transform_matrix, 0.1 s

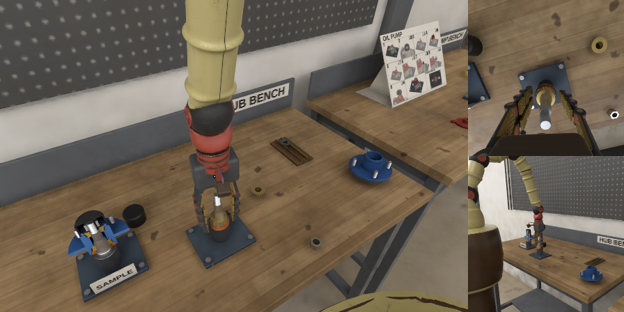R 506 65 81, 0 0 -100, 0 -100 0, 60. Base. Camera 86 150 595, 75 -23 -62, -31 -95 -2
matrix: 1.000 0.001 -0.002 0.506 0.001 -1.000 0.000 0.065 -0.002 0.000 -1.000 0.081; gripper: 0.060
base: 0.000 0.000 0.000

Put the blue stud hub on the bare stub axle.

matrix: 1.000 0.000 -0.003 0.506 0.001 -1.000 0.000 0.066 -0.003 0.000 -1.000 0.090; gripper: 0.100
